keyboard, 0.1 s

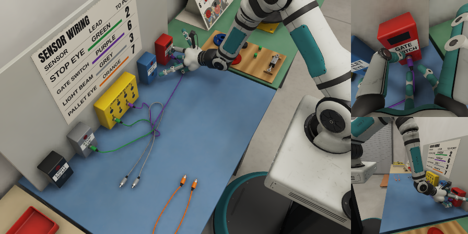R -9 908 954, -73 44 51, 53 85 2, 43, tips 0 -29 147, 113 -37 129, 17 23 147, -19 25 147, -113 -37 129. Base. Camera 958, -1 82 58, 100 1 0

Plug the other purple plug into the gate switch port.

> d2 r4 s4 k1
